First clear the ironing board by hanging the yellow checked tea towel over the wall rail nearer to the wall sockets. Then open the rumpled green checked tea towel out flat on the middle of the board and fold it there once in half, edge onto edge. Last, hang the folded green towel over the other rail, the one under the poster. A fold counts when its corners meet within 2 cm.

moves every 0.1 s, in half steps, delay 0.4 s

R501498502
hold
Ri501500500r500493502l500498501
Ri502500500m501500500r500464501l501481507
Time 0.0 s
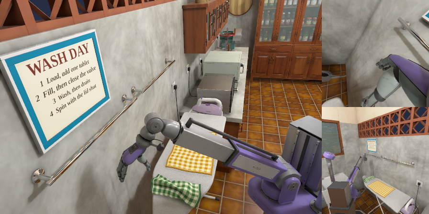C528 R456660408500600500408500460093t515490622i521603619m504605623r487605619l472601598e501624426

Rm502500500r501442485l504457503
Rm502500500r503438464l509439482
Ri501500500r504460461l509451468
Rr503483471l507473470
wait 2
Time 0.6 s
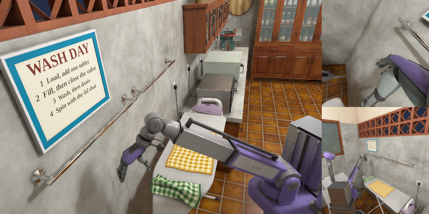C528 R456660408500600500408500460093t515490622i523603619m505605623r487559616l474572605e501624426

R506502510500506500500t500504500i500497501m500496500r500500497l501500497
R515506524500516500500t500506502i500498501m500497501
R522512539500526500500t501523502i499490503m500488501r500499496l502499497
R527518551500534500500t500501500i500499501m500498500r500499500l501500500
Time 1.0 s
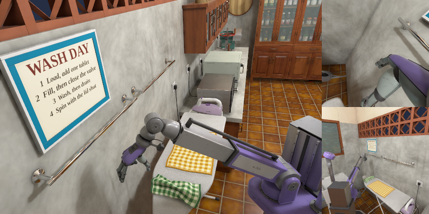C528 R456660408500600500408500460093t515490622i524603619m506605623r491532580l481533573e501624426

R530520558500538500500t500504500i500498501m500497500r500499500l501500500
R532520560501540502500t499490498i500503499m500504499r500500501
R533520558501540502500
R532520557502540499500
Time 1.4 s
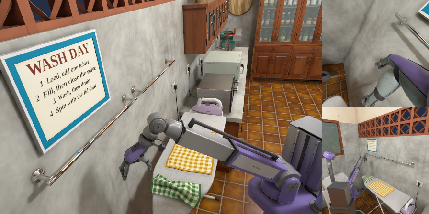C528 R459663413500600500404500472079t515503624i523597621m506598624r491531577l482532570e506627428

R532520560502540499500t500498499
R532520560502540499500
R532520560501540502500
R532520560501540502500
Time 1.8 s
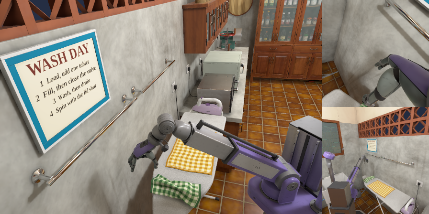C528 R465667425499600500400499500088t515496622i523599621m506600623r492531578l482532570e515632432

R530520558502540499500
R530520558502540499500
R532520560502540499500
R532522560502540499500
